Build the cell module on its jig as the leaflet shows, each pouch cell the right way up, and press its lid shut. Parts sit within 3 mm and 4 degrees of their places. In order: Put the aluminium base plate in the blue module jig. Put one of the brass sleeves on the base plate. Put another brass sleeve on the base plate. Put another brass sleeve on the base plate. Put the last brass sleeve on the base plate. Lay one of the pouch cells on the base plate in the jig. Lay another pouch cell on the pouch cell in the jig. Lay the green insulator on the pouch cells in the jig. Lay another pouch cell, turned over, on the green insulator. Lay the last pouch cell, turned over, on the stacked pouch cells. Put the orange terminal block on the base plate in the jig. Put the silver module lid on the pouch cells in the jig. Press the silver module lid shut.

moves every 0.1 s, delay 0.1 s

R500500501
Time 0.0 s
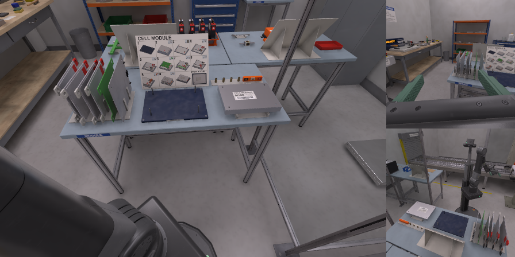C549 R392578269462507592592490538110e454507261 E456549

B500497504
B499489515
B497479529
B496469543
B496460554
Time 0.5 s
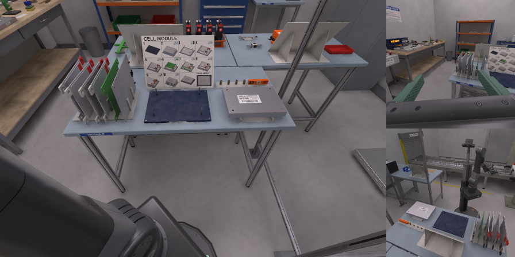C548 R392578270463507592592490538110e453507261 E456549

B496454563
B496450569
B496447573
B496447573
B496450569
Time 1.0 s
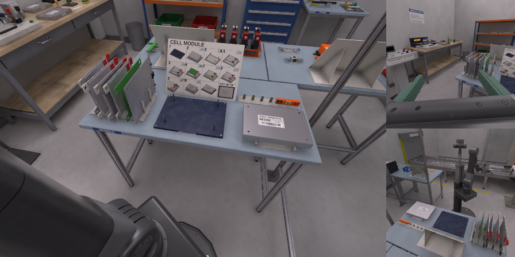C548 R392578269462507592592490538110e451507260 E456549

B496455563
B496462554
B497470542
B498479528
B499490514
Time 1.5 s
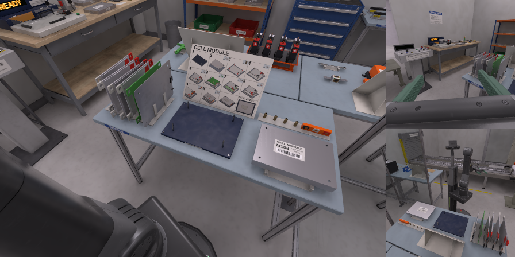C549 R391578269462507592592490538110e452507261 E456549

hold
hold
hold
hold
hold
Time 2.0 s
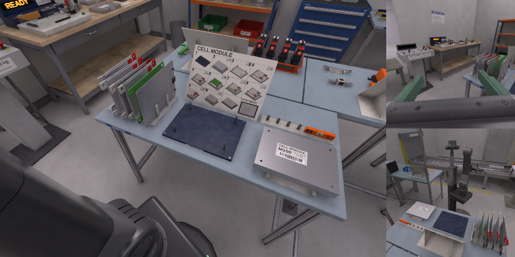C549 R392578269462507592592490538110e454507261 E456549

E493499
E482497
E475496
E480497
hold
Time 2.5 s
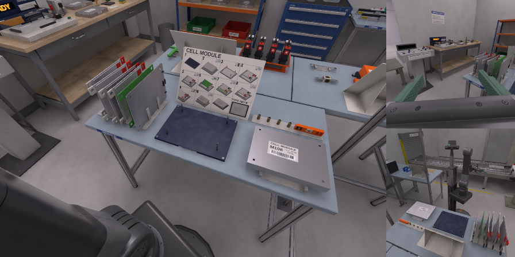C548 R389579262456507590589490544110e451508258 E452548

hold
hold
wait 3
R502496509498499503500
R505491519497499506493
R508488530495499509500
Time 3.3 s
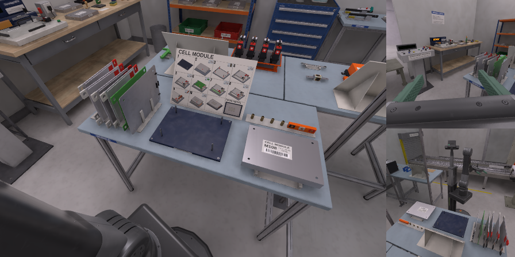C548 R389578260453507588588492547110e452508259 E450548

R509485538493499511486
R512483547493502515500
R516483554494506517492
R518486557497511516500
R519489558501517514492
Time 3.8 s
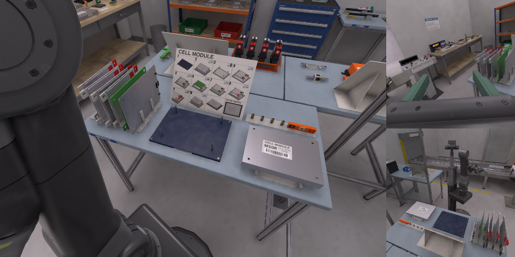C548 R394570282454506589588518544088e467509281 E450548

R518494553505521509500
R517498548508522505500
R516501546509522501491
R516505546509522498500
R517508546508522496492
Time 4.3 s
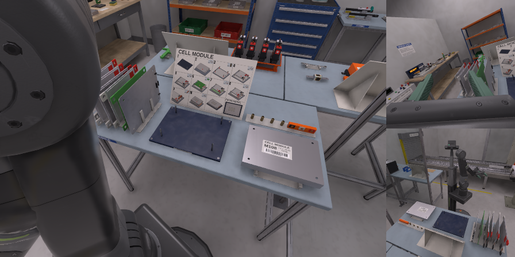C548 R404567310488492599594530513071e472508272 E450548

R516514547507521493500
R516521550505519491491
R515528551503516490500
R514534550500514491493
R513539547498511492500
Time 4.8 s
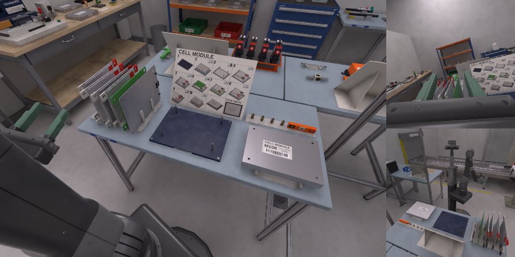C548 R413576336522480595597518481054e442508271 E450548

R512543545496508492493
R511547542494505494500
R510550540493503496493
R509553537492502497500
R508554534492502498494
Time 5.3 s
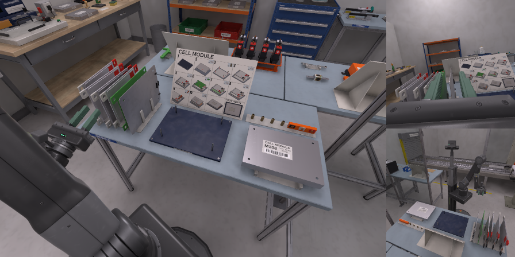C548 R420599360533483593594504467033e417520299 E450548

R507555531492501500500
R507555528493500501497
R506550524494499501500
R505543519494499502500
R504532513495500502500
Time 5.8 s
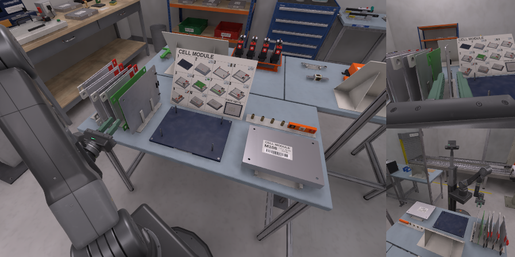C548 R423628376534495594594499466024e409541328 E450548

R502522508497500502500
R501512504
R501504501499499500497
R501500499500500500497
R500499499500500500500
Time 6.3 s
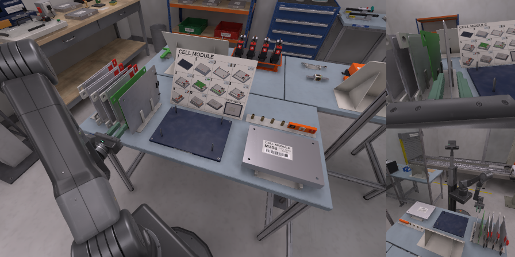C548 R424639381533500594594500467024e409549337 E450548

hold
hold
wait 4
R501499498
hold
R500499498
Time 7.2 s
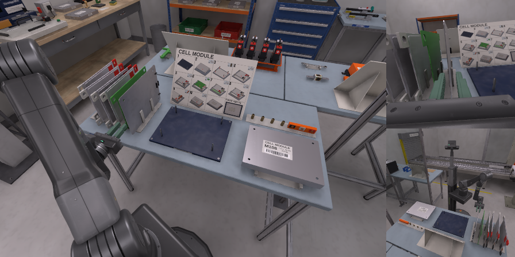C548 R424639381533500594594500467021e408549337 E450548

hold
hold
R502500507
R503501516
R506501524
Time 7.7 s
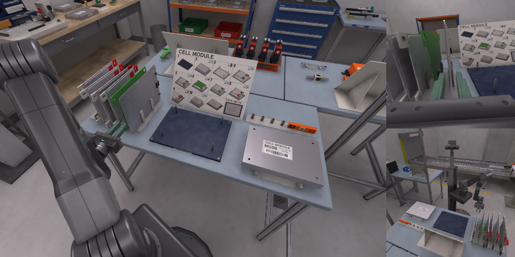C548 R424639383534500594594500466021e409549337 E450548

R509500528501500500500
R511499530
R512499530
R512499528
R510499525
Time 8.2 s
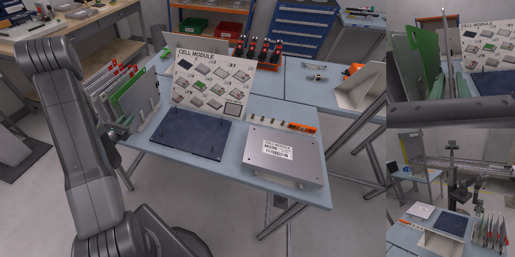C548 R429639399534499594594500466021e420550344 E450548

R508499520
R506499514
R503498506
hold
R500499498
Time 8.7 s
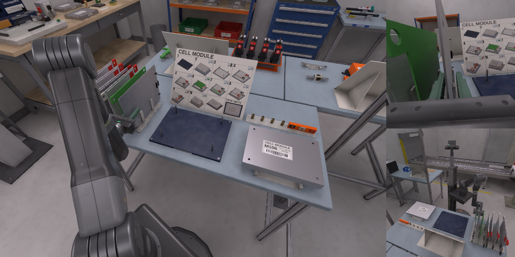C548 R432639407534500594594500466021e428550347 E450548

R500499498500500500479
R500499499
hold
hold
hold
hold
